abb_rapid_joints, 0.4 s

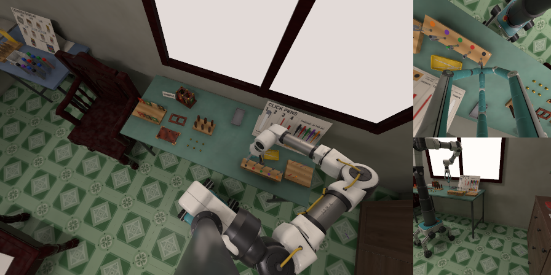R joints 92 20 -120 99 -93 60 153, 416 2 958, 0 1 -100, -29 96 0, 1, tips 0 -8 199, 6 3 199, -6 3 199. Torso joints 540. Base. Head 39 69. Camera 19 30 2039, 28 23 -93, 63 -78 0
MoveAbsJ [92.0,19.8,-120.3,99.5,-93.4,60.4,153.0], vmax, fine, tool0;
g_MoveTo 1.1;
Set_thumb [0.0,-8.0,199.1];
Set_index [5.7,2.8,199.2];
Set_middle [-5.7,3.0,199.4];
Set_torso [540.2];
Set_base [0.0,0.0,0.0];
Set_head [39.1,68.8];

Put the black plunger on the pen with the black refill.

MoveAbsJ [91.3,19.7,-120.6,99.0,-94.0,59.9,153.0], vmax, fine, tool0;
g_MoveTo 0.0;
Set_thumb [0.0,1.2,196.1];
Set_index [-5.1,-4.7,194.2];
Set_middle [4.6,-4.4,195.1];
Set_base [0.0,0.1,0.0];
